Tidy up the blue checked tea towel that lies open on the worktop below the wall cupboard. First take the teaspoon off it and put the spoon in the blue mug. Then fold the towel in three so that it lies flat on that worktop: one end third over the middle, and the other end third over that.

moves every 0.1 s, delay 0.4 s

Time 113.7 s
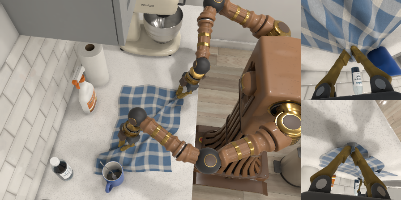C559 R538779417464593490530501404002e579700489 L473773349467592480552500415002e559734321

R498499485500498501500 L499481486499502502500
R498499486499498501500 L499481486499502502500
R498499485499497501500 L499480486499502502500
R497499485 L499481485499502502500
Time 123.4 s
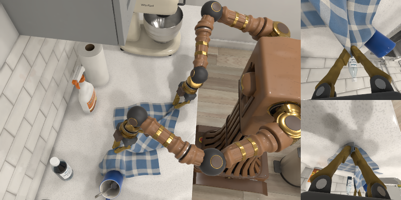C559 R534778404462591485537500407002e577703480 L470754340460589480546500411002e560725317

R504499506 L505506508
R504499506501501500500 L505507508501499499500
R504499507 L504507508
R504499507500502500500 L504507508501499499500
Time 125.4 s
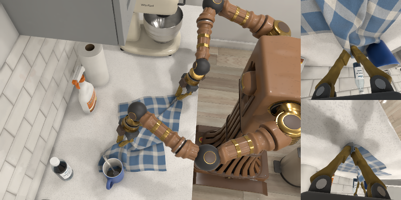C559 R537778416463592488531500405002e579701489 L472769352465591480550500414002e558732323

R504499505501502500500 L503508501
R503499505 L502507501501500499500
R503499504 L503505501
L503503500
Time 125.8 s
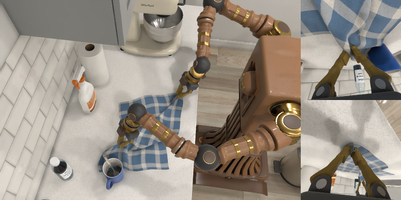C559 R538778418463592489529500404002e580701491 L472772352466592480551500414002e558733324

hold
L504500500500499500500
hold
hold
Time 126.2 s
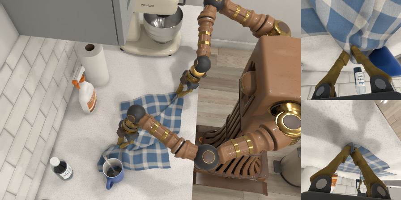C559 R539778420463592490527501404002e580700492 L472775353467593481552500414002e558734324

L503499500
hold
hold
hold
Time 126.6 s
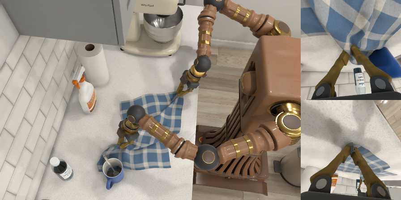C559 R539778420463592490527501404002e580700493 L472775353468593481552500415002e558734324

hold
hold
hold
hold
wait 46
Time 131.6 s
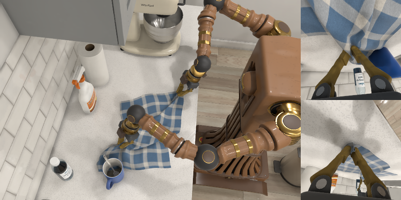C559 R539778420463592490527501404002e580700493 L472775353468593480552500415002e558734325

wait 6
L503499500500500500512
hold
hold
hold
L503498500501500500512
hold
hold
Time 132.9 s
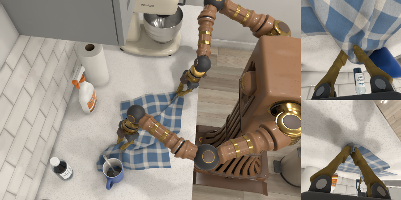C559 R539778420463592490527501404002e580700493 L472775353468593480552500415014e558734325

hold
L503498500
L505495500
L507491501500500500504
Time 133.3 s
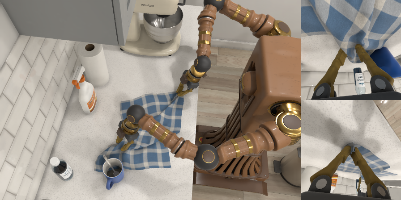C559 R539778420463592490527501404002e580700493 L472775353468593481552501415026e558734325

L509486502499501501500
L511482502499501502500
L513477500498501503500
L514473497498501504505e499495502
L514469493497502505500e500494499
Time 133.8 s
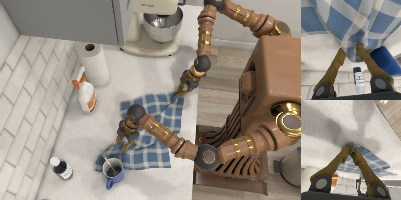C559 R539778420463592490527501404002e580700493 L473774353468593481552501415030e558733324

L515467488497503506500e502494493
L513465483496504508500e504491489
R502499499e497509500 L511465477495505510505e507493485
R501496498499499501500e497505500 L506467474494507512500
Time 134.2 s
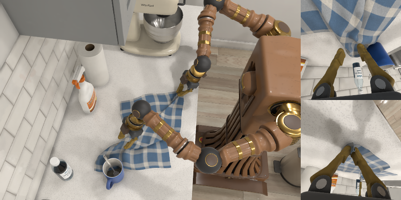C559 R539778420463592490527501404002e580700493 L476766353464591479551501414035e559731321

R501494496499498502500 L502472472493508513500
R500491494498496503500 L498477470493509514500
R499487491498495504500 L496479470493509514503
R497484489497493506500 L494481472494509515500
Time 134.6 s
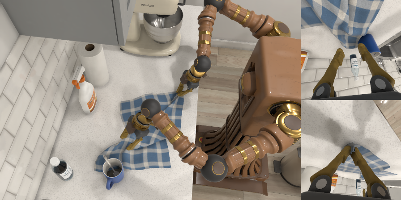C559 R539778420463592490527501404002e581701493 L479755347454586477547501412040e562729313

R497481487497492507500 L493483476495510515500
R496478485497490508500e499504501 L493486479496510516500e511509486
R495474482496489509500e500502501 L492489481496510516500
R494471480495488510500 L492491483496510516500
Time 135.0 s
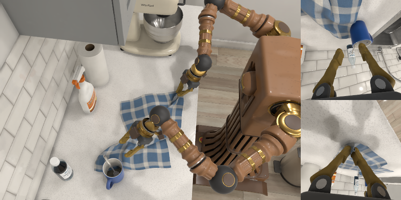C559 R538775418460591487531500405002e581699493 L478747337439575476537500407043e568727303

R493469478495487511500 L492492486496510516503
R492466476494487511500 L492495488496510516500
R492464475494487511500 L493497490496510516500
R491462474493489511500 L493499491497511515500
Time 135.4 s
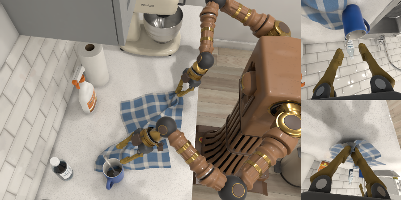C559 R536768413454586479542499409002e582698493 L475743330424562480527501404043e575728294

R490462473492490511500 L494500492498512514500
R489462473491491511500 L495501493499513514500
R488462473491491511500 L496502493500513514500
R487462474491491511500e494509496 L496502494500514514500
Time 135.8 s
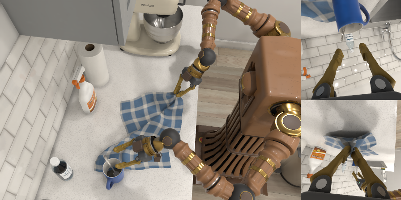C559 R532757405448578466555500416002e583695494 L472742326413547487515501401046e581731288

R486461474491491511500e493510494 L496502495500514513500
R487461474491491511500e492511493 L496501497501514513500
R488461474491491511500 L496500499501514512500
R489462473490493510500 L496501500502515512500
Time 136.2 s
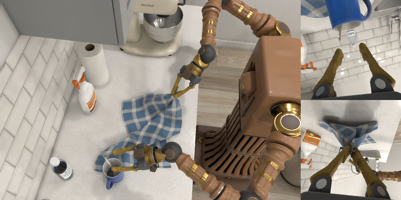C559 R528744396443568454563500422002e584693492 L469742324405532499501501400046e587733283

R489461473489494510500 L496503501502515511500e491516508
R488461473488495510500 L497509502503515510500e488519511
R488459475488496511500 L498514503503514509500e486521513
R488459476488496511500 L498519503503512508500
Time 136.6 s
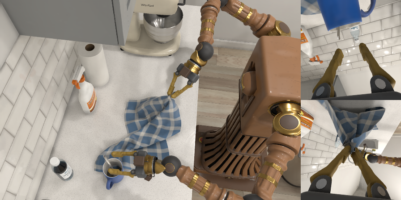C559 R523732388441556441571500429002e583693491 L467743323403518515485500401046e592735281

R489459476487496511500 L499523502502510506500
R488460476487496510500 L500524501502508505500
R489460476487496510500e490515480 L501523502501506503500
R490460477488496510500e490515479 L503519501e484506513
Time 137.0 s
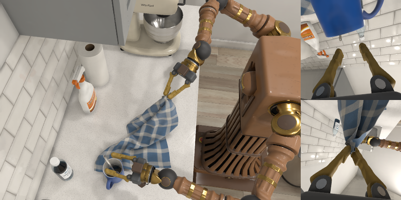C559 R518718379439541432575500433002e581694487 L465746324405507532468500405046e592739281

R491459477488496510500 L504514501e485504511
R492458479488496510500 L504508501e486502510
R493458481487497510500
R493458482487497510500
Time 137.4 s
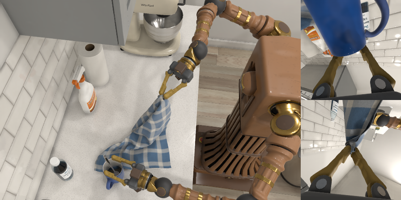C559 R513705371439524425578499437002e579696482 L464753324408502540460500408046e591744283

R494459482487497510500
R495460483488497509500
R497464484489497508500
R497468486490498507500
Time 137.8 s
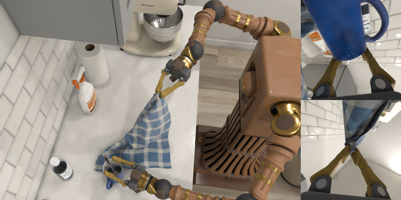C559 R509691365440506420580500440002e577699476 L464754324409501541459500409046e591745283

R498472488491498506500
R498476490492498505500
R499481492493498504500
R501485494495499503500
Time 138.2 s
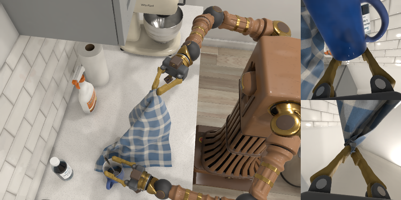C559 R506677359443490418582500443002e576702468 L464754324409500541459500409046e591745283

R502490495496499503500
hold
hold
hold
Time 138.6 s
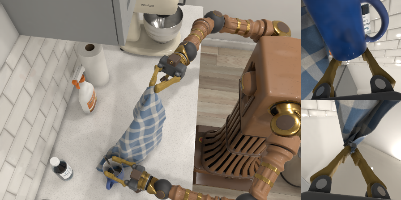C559 R504669356446479418583500445002e576702462 L464754324409500541459500409046e591745283

R504503499
hold
hold
hold
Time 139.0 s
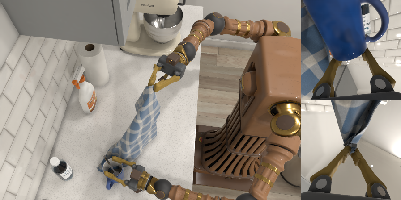C559 R504666355447476419584501445002e576703459 L464754324409500541459500409046e591745283

hold
hold
hold
L503507502
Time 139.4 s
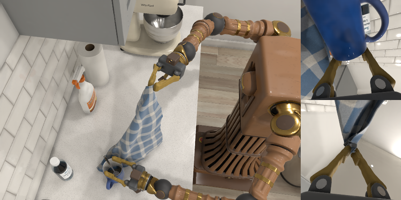C559 R504666356447476419584501445002e576703459 L464754324409500541459500409046e591745283

L503509502
R504502499 L503511502
R504499499 L503513502
R503496499499500500500 L503514502
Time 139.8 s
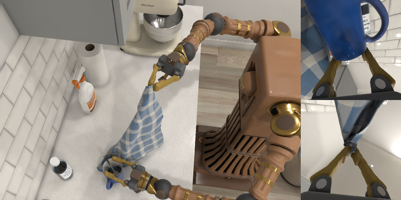C559 R504666356447476419584501445002e576703459 L464754324409500541459500409046e591745283

R504493499498500501500
R503491499 L503515502
R503490498498500501500
R503489498498500501500
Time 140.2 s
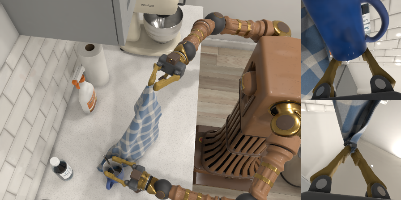C559 R504665356447476419584501445002e576702459 L464754324409499541459499409046e591745283

R503490498498500501500
R503490499498500501500
R502490500498500501500
R502492499
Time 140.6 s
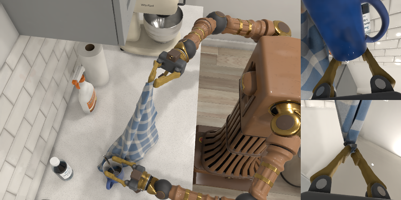C559 R504661356447473419584501445002e577700458 L464755324409499541459500409046e590746283

R502494499
R503498499499500500500
hold
hold
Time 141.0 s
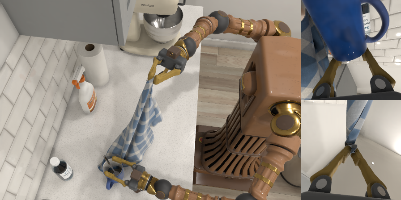C559 R503656356448470420584501445002e578698456 L464755324409499541459500409046e591746283

hold
hold
hold
hold
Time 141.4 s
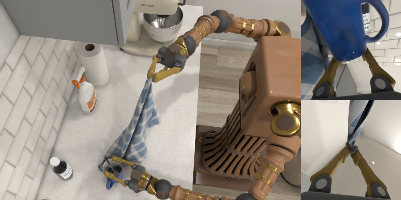C559 R503654356448470420584501445002e579695455 L464755324409499541459500409046e591746283

hold
hold
hold
R504501499499500500500
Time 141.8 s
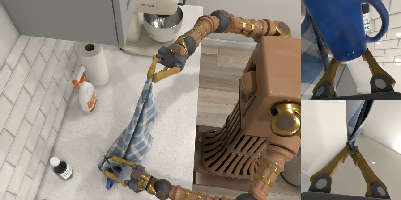C559 R503654356448470420584501445002e579695455 L464755324409499541459500409046e591746283

R504498500498500501500
R504494501497500502500
R503492502496500502500
R503490503496500502500
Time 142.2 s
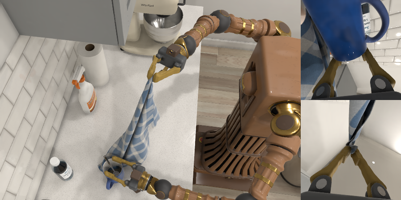C559 R503654356448469420584501445002e579695455 L464755324409498541459500409046e591746283

R504489503496500502500
R505489502496500502500
R505491502
R505495501498500501500
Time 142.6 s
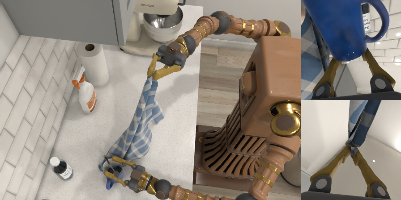C559 R503651356449466421584501445002e579696454 L464755324409499541459500409046e591746283

hold
hold
hold
hold
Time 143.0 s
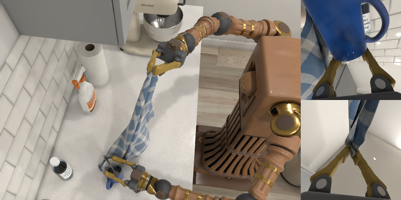C559 R503647357449462422584501445002e579696452 L464755324409498541459500409046e591746283

hold
hold
hold
hold
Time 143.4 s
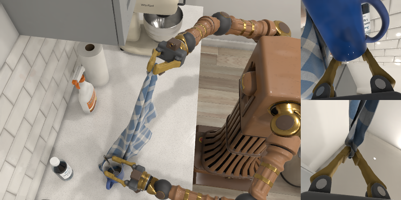C559 R503646357450462423584501445002e579695452 L464755324409498541459500409046e591746283

hold
hold
hold
hold
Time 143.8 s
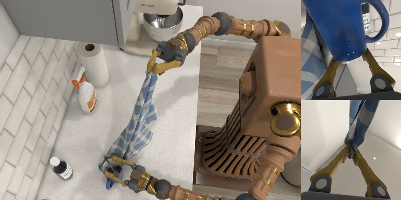C559 R503646357450462423584501445002e579696452 L464755324409498541459500409046e591746283

hold
hold
hold
hold
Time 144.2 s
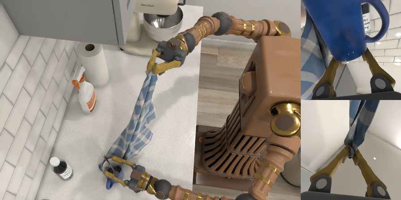C559 R503646357450462423584501445002e579696452 L464755324409498541459500409046e591746283

hold
hold
hold
hold
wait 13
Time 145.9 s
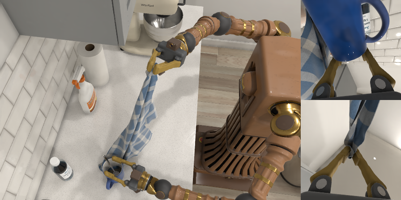C559 R503646357450462423584501445002e579696452 L464755324409498541459500409046e591746283

hold
hold
hold
hold
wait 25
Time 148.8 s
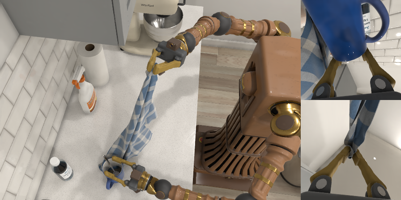C559 R503646357450462423584501445002e579696452 L464755324409498541459500409046e591746283

hold
hold
hold
hold
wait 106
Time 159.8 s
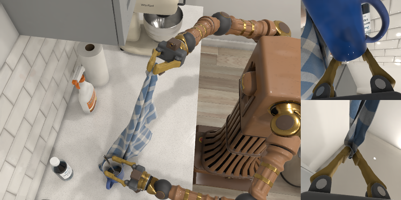C559 R503646357450462423584501445002e579696452 L464755324409498541459500409046e591746283

hold
hold
hold
hold
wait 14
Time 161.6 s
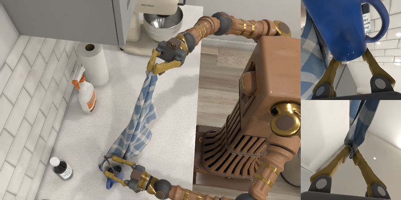C559 R503646357450462423584501445002e579696452 L464755324409498541459500409046e591746283

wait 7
R504503500
hold
hold
hold
hold
hold
hold
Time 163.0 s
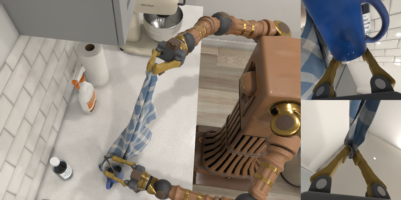C559 R503646357450462423584501445002e579695452 L464755324409498541459500409046e591746283

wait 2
L503517502498499496500
R505501501499500500500 L503518502498499495500
R505499502498500501500 L503519501498499494500
R505496504497500501500 L503520501
R505493505496500502500 L503520502498500495500
R505491505496500502500 L503521502498500495500
R505489506496500502500
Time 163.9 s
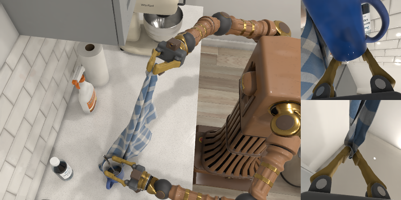C559 R503646357450461423584501445002e579695452 L464755324409499541459500409046e590746283

R506488506496500502500
R506487507496500503500
R506486506495500503500
R507485506495499503500
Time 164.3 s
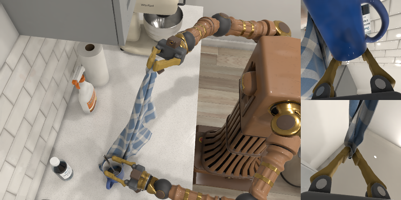C559 R503643358450458424584501445002e579697451 L464755324409501541459500409045e590744283

R506494504
R502501503498499501500
hold
hold
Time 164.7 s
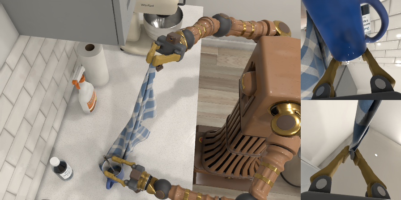C559 R503638360451454426583501444000e580696450 L464755324409501541459499409045e590744283

hold
hold
hold
hold
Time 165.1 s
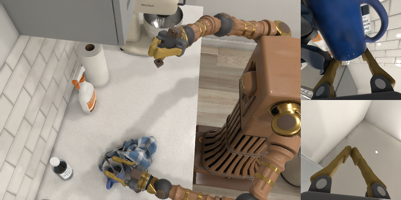C559 R504635362453450427584501446000e580695450 L464755324409501541459499409045e590744283

R501507499
R499508498
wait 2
R502506500
hold
